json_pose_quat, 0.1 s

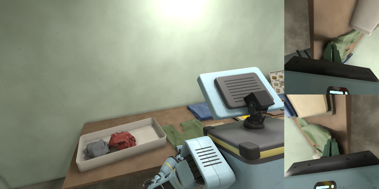R 425 -158 48, 71 14 -69, -70 0 -72, 3. L 432 165 49, 71 -13 -69, 69 0 72, 5. Base. Camera -302 510 906, 91 -13 -40, -18 -98 -9
{"right": {"position": [0.425, -0.158, 0.048], "rotation": [0.319, -0.669, 0.631, -0.230], "gripper": 0.003}, "left": {"position": [0.432, 0.165, 0.049], "rotation": [0.318, 0.668, 0.630, 0.235], "gripper": 0.005}, "base": [0.000, 0.000, 0.000]}

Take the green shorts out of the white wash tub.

{"right": {"position": [0.401, -0.158, 0.035], "rotation": [0.308, -0.666, 0.636, -0.240], "gripper": 0.000}, "left": {"position": [0.411, 0.164, 0.037], "rotation": [0.308, 0.664, 0.637, 0.242], "gripper": 0.000}}
